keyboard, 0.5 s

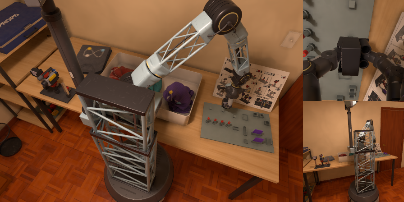R 518 1070 815, 1 100 3, 23 -3 97, 35, tips 0 -30 175, 30 99 175, 0 28 177, -30 96 176. Base. Camera 1181, 0 79 61, 100 0 0

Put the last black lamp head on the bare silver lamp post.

> r8 x15
